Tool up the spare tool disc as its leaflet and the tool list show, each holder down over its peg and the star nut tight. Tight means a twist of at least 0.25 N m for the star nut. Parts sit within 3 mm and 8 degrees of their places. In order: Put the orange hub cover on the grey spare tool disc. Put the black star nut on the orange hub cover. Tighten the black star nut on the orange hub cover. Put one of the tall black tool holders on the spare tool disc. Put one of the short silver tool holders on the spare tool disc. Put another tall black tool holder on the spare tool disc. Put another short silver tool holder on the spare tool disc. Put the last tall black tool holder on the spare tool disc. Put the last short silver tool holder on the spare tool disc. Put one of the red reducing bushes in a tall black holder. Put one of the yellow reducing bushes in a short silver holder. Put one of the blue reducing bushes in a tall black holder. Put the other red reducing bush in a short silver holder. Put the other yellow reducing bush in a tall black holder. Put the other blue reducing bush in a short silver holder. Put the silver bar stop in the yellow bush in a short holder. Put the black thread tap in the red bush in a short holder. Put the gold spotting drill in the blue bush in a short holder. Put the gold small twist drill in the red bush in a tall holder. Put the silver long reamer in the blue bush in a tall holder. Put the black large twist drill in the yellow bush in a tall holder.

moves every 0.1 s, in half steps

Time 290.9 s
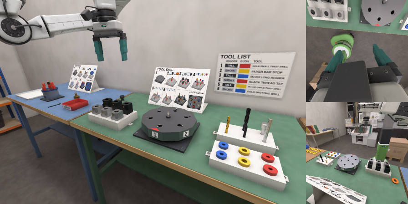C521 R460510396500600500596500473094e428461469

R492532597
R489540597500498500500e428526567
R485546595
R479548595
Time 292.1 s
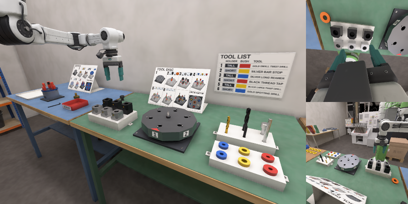C521 R442542455500600500597500474074e375483499

R451552579e407522509
R448552576e407524504
R443554572502498499500e414524496
R442556571e416524492
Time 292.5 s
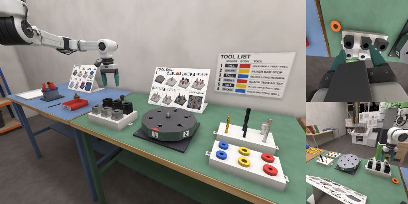C521 R430554471500600500597500475074e355488500

R441558567e420522488
R441562561e428526484
R443568557e434528482
R447576551500498500500e442532480
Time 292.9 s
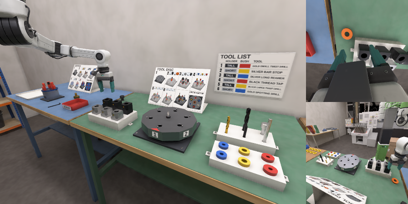C521 R418569485500600500597500475074e339494496

R453584541e458536480
R460588533e469538481
R469588523
R480582514
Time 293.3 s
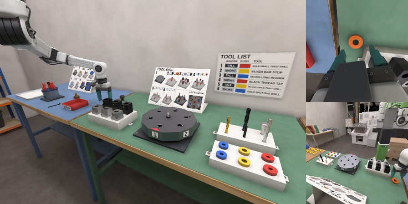C521 R410588491500600500597500476074e331502492

R491564508
R497544503
R499522498
hold
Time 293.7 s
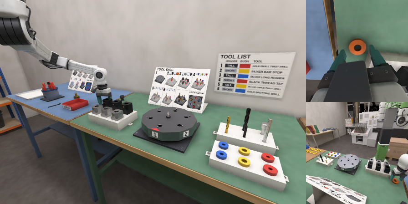C521 R409596491500600500597500476074e331508490

hold
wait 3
R501498502
hold
hold
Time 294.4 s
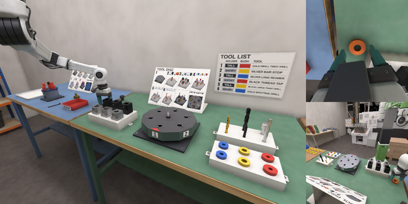C521 R409596492500600500597500476074e331508490

hold
R501512502
R504524505e511506501
R503526503e511506501
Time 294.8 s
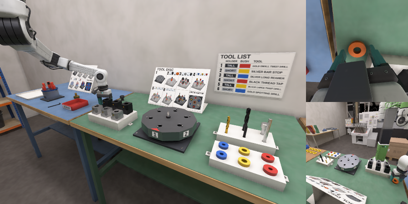C521 R410599492500600500597500476074e332509490

R500518500e506510498
R499510498
hold
R500500500
R500500500500500500460
R500500500500500500460
R500500500500500500460
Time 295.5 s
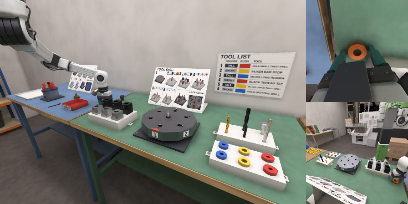C521 R410601492500600500597500476074e333511490

hold
R500498500500500500460
R500498500500500500460
R500498500500500500460
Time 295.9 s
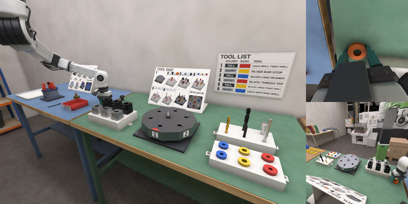C521 R410601492500600500597500476056e333511490

R500500500500500500490
R499494498500500500490
R500470497500500500490
R502440499
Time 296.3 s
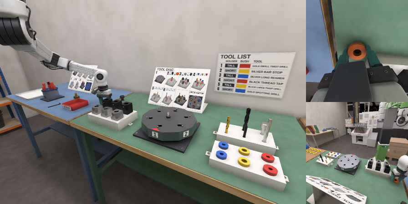C521 R410597492500600500597500476055e332510490

R507414496e495450517
R515400490
R526398481
R537404470
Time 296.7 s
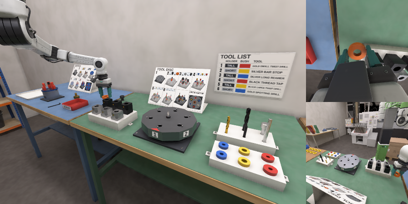C521 R414576489501600500597500476055e332499494

R554418458e552464522
R568436450e573470523
R578454441e590484519
R583470437e598498513
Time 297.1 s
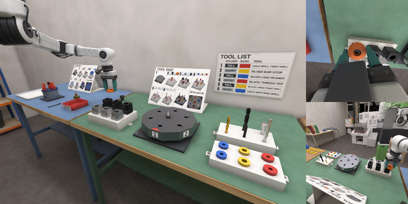C521 R429563478500600500597500476055e347493498

R586484435e603506506
R587490436e607510498
R589494435e607508492
R588496433e611504484
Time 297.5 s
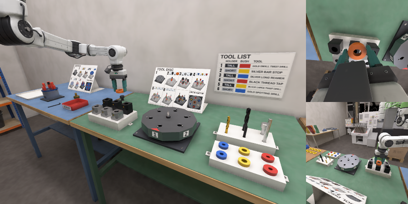C521 R446561466500600500597500476055e370494498

R588496433e604504479
R586494435e604502472
R586496435
R588496433
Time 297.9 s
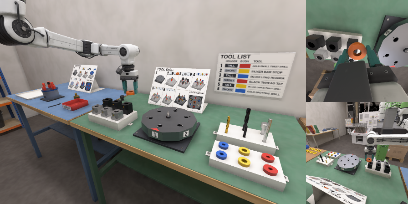C521 R467561450500600500597500476055e393495492

R588496433
R588498433e593498447
R586498435e591494441
R586500435e587492436
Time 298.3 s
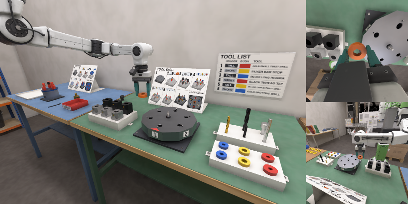C521 R486561435500600500597500476055e414495481

R587504436
R589506435
R587510436
R584516439
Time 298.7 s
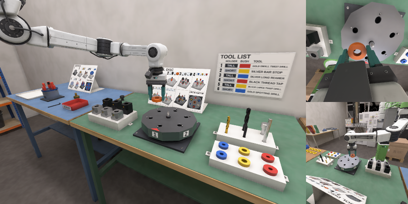C521 R505563421499600500597500476055e432496463

R577528445e559504411
R563538454e547504418
R538540474e528514443
R515536490
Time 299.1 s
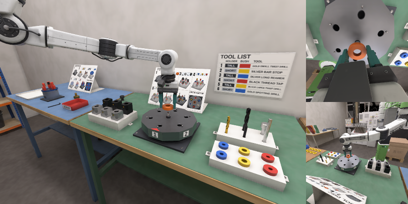C521 R516571412500600500597500476055e442498446

R504522502
hold
hold
hold
hold
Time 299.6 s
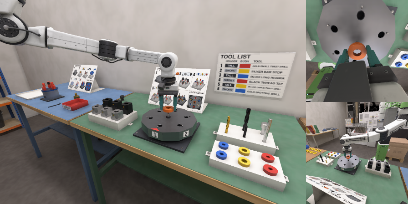C521 R516572413500600500597500476055e442499445

R500514500
R500528500
R498532501
R498524501
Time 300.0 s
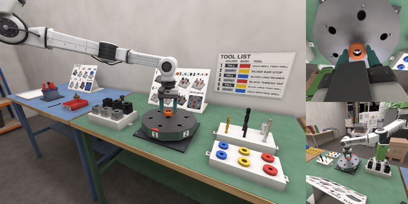C521 R516578413500600500597500476055e442502444

R500520500
R502518499
R500516500
R500514500500500500516
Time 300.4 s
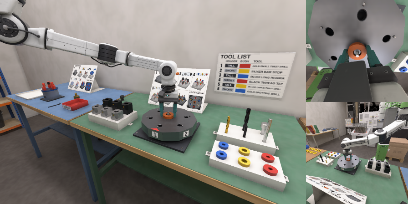C521 R516582413500600500597500476055e441504443

R500508500
R500504500
hold
hold
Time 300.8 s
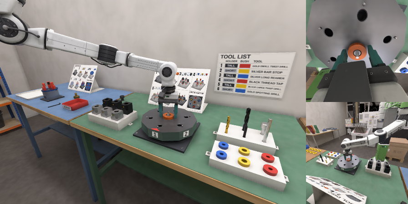C521 R517583413500600500597500476069e441505442

hold
hold
hold
R498472501
R494444508
